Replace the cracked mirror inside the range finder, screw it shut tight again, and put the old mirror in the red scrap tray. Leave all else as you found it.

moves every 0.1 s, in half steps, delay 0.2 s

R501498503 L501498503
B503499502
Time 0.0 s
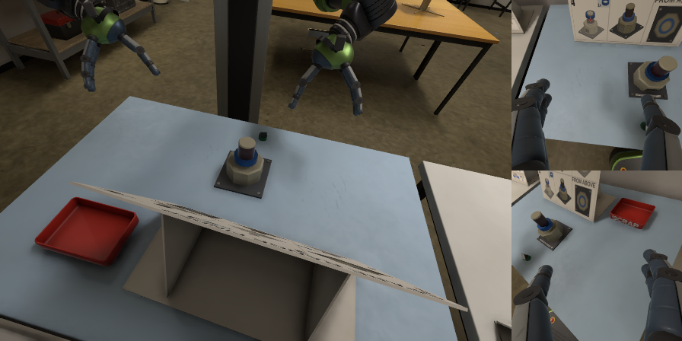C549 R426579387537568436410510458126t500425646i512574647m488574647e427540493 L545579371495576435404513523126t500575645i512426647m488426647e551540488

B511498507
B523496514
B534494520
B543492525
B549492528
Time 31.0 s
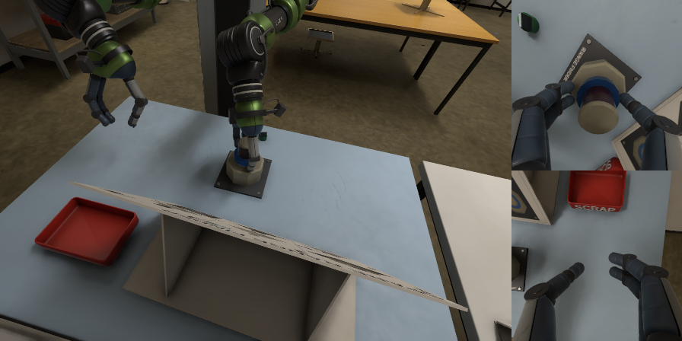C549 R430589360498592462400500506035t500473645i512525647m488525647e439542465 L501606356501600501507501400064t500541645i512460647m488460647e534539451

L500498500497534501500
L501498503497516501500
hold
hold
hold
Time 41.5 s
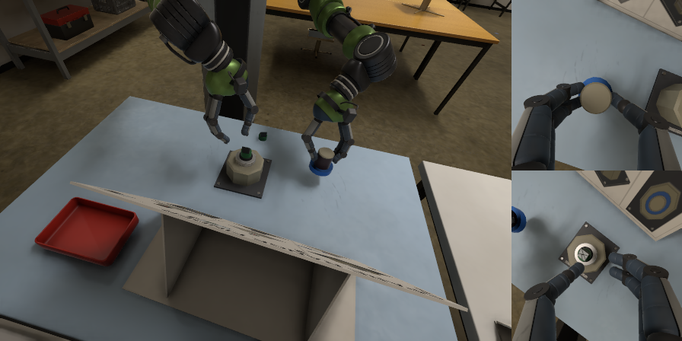C549 R498591356517594470414499449035t500473645i512525647m488525647e441542444 L552607355502591458400499494032t500524644i512475646m488476646e548542462

hold
hold
hold
R497500501
hold
hold
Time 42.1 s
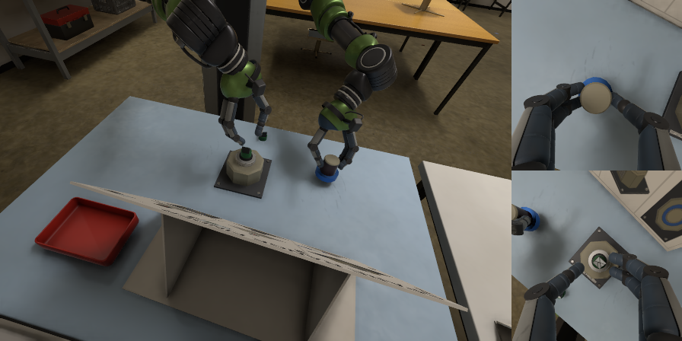C549 R501591356518594471416500446035t500473645i512525647m488525647e442541442 L555609355504591458400500492032t500524644i512475646m488476646e548542462

L497498501
R497500501
L498496499
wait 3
R499518502 L499510502
R499538502 L498520504
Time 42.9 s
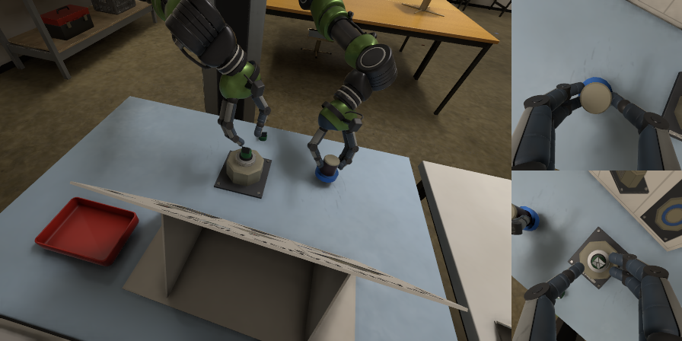C549 R501591356518594471416500446035t500473645i512525647m488525647e442541442 L555609355504591458400500492032t500524644i512475646m488476646e549542462

R499550502 L498526504
R499546502 L499524502
R499538502 L500520500
R499530502 L500514500
L499508502
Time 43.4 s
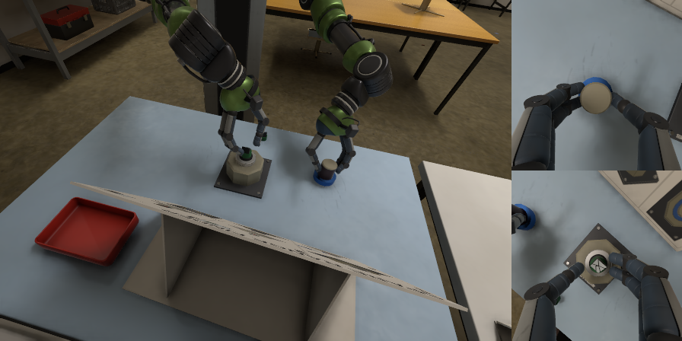C549 R501600356518594471416500446035t500473645i512525647m488525647e442541442 L555614355503591458400500492032t500524644i512475646m488476646e549541461

R499506502
hold
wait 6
Rt500508500i500491500m500491500 Lt500495499i500505499m500505499
Rt500502500i500498500m500498500 Lt500499500i500501500m500501500
Rt500506499i500495499m500495499 Lt500502500i500499500m500498500
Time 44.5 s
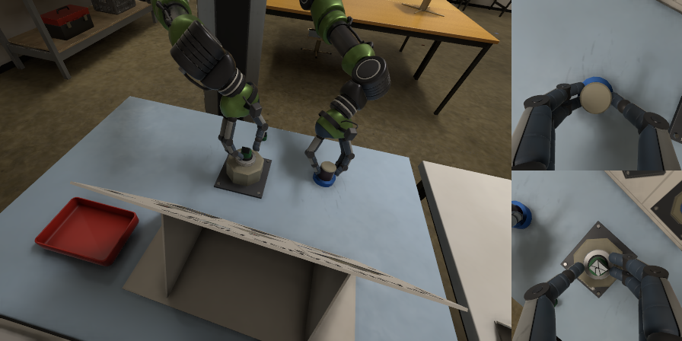C549 R501603356518594471416500446028t500477646i512522647m488522647e442541442 L555615355504591458400500492032t500525644i512475646m488476646e549541461

Rt500505500i500494500m500494500 Lt500503500i500497500m500497500
Ri500495500m500495500 Lt500503500i500496500m500496500
Rt500504500i500496500m500496500 Lt500504500i500495500m500495500
Rt500502499i500498499m500498499 Lt500504500
Rt500507497i500495498m500494498 Lt500504500m500497500
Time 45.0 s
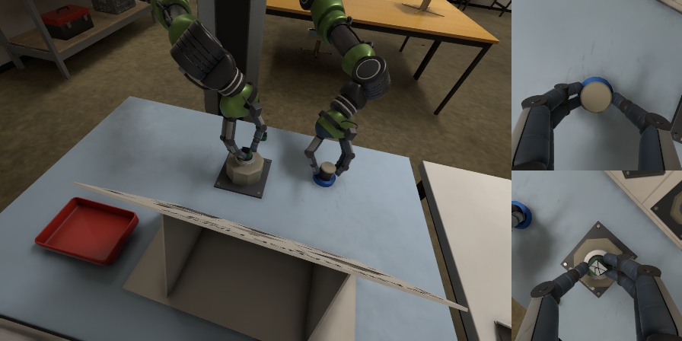C549 R501602356518594471416500446020t500481646i512518647m488518647e442541442 L555615355504591458400500492040t500529645i512471646m488471646e549541461

Rt500511496i500491497m500491497 Lt500503501
Rt500512495i500490496m500489496
R500492504t500511496 L499486502m500499500
R500480504 L499462502
R497464503i500490497 L489442510502500501500
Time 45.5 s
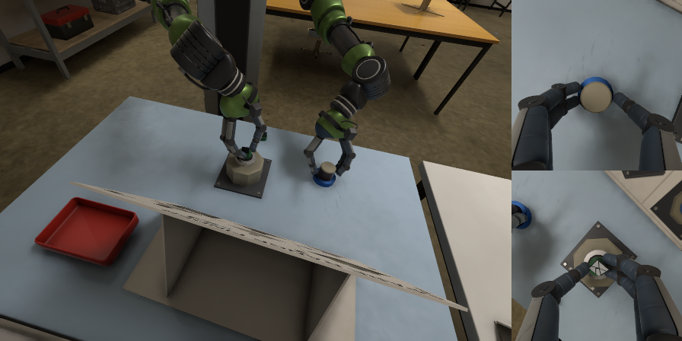C549 R501602356518594471416500446017t500483644i512517646m488517646e442541442 L555615355504591458400500492047t500533645i512469646m488469646e549541461

R492450503500502500500 L473434527501502503500
R474450504500506500500 L448444547505502504500
R447462507498514499500 L429464567506504505500
R415480508498522499500 L413484577513504506500
R395492510498526499500 L409498582515504505500
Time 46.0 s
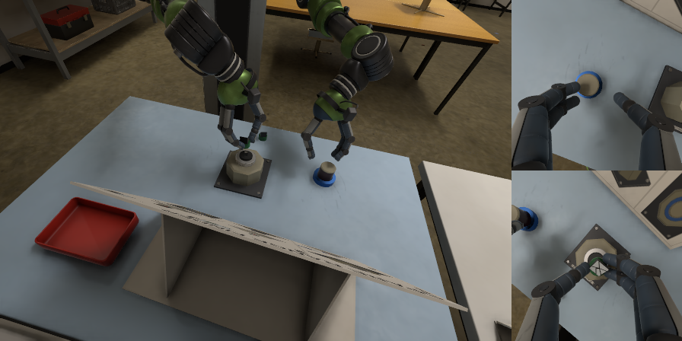C549 R497594356517594470414500449017t500483644i512517646m488517646e441542444 L547603362501592460400498493047t500533646i512469646m488468646e546542469

R382500509498530499500 L407506581521504503500
R378502509497532501500 L409514580524504500500
R375504510497534501500 L416518574529504498500
R375502510497532501500 L424522567530502496500
R377502511497532501500 L435520558528502495500
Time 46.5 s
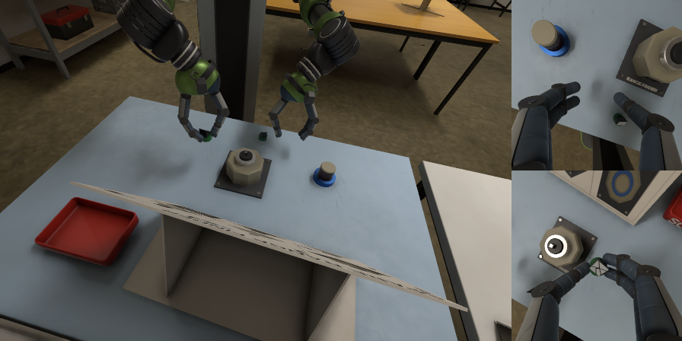C549 R472593358511593466405500469017t500483644i512517646m488517646e436543457 L527605379500597475400499495048t500533646i512469646m488468646e545542480

R377502511497532501500 L442520551527502494500
R383502511497532501500 L455516541522502495500
R393502509497530501500 L464514532519502497500
R406502509497526501500 L477508522512500499500
R418502507497522501500 L486504511
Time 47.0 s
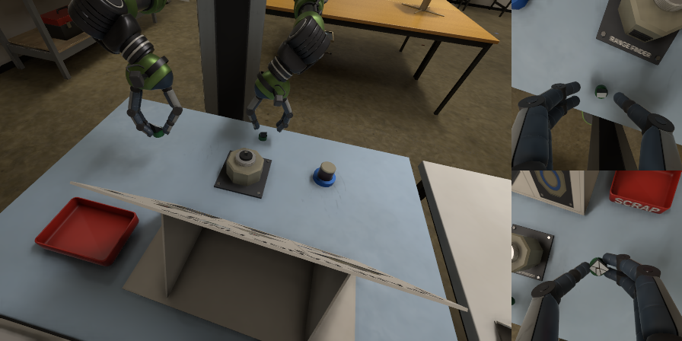C549 R443594360503593462400501495017t500483644i512517646m488517646e437542465 L515610391504600495400504497048t500533646i512469646m488468646e546543479

R434500506497518501500
R447500505499514502500
R465500504499510502500
R481500503
hold
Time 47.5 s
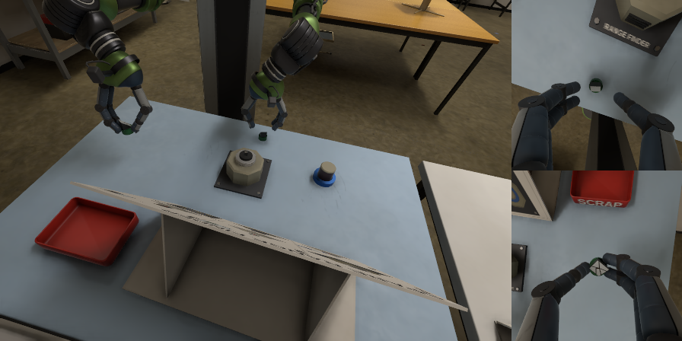C549 R431594361498592461400501506017t500483644i512517646m488517646e439542466 L514610392504600497400504497048t500533646i512469646m488468646e546543478

R499498502
hold
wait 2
L501516503t500496500i500503500m500504500
L500534504t500495500i500504500m500505500
L500544504t500495500
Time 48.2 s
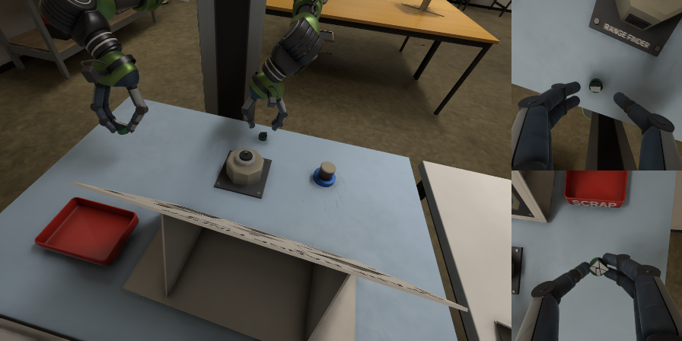C549 R430594361498592461400500507017t500483644i512517646m488517646e439542466 L514612392504600497400504497044t500532646i512470646m488470646e546543478

L500540504t500499500i500500501m500501500
L501532503t500495499i500503500m500503500
L501526503t500498500m500502500
Lt500496499
Lt500501500i500501500
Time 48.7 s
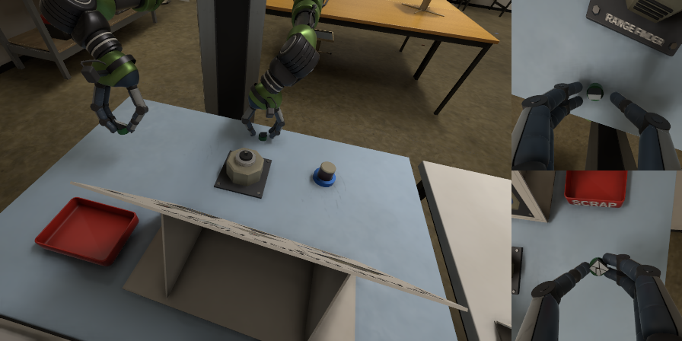C549 R430594361498592461400500507017t500483644i512517646m488517646e439542466 L514620392504600497400504497035t500526645i512474646m488474646e545543477

hold
hold
Lt500492500i500508500m500508500
Lt500489500i500511500m500511500
Lt500499500i500501500m500501500
Lt500495499i500504499m500504499
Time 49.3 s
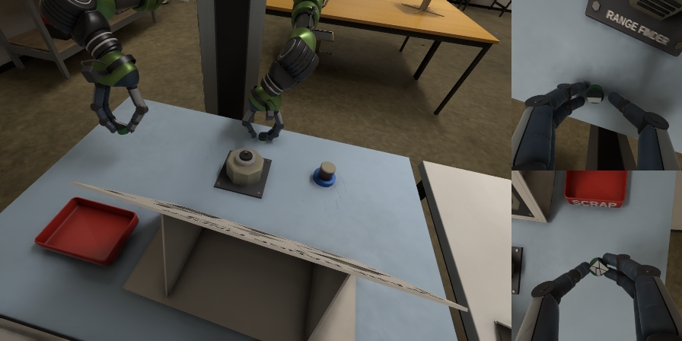C549 R430594361498592461400500507017t500483644i512517646m488517646e439542466 L514620392504600496400504497024t500521645i512479646m488480647e545543477

Ri500489496 Lt500500501i500501500m500502500
Lt500494499i500505499m500505499
Lt500491497i500507498m500507498
Lt500489496i500508498m500508498
L499492502
L500474500i500509498m500508498
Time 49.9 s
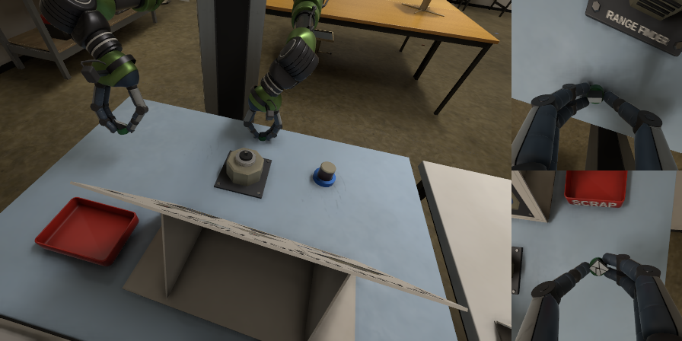C549 R430594361498592461400500507016t500483644i512517646m488517646e439542466 L514620392504600496400504497017t500517645i512482646m488483646e545543477

L499452497t500490496i500509497
L498432490497504501500i500510497m500509497
L490418474491508505500
L483412451486514507500t500489496
L475416429484518511500
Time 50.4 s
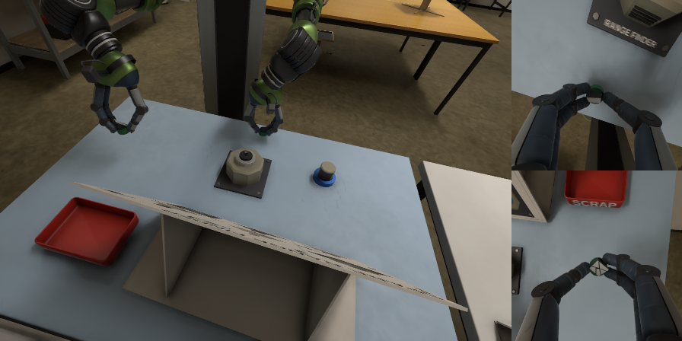C549 R430594361498592461400500507016t500483644i512517646m488517646e439542466 L513611391503600495400503498016t500517644i512483646m488484646e546543477

L469428416485522509500
L467444411491524505500
L467462411498524499500
L469480416504522495500
L472492426510520493500
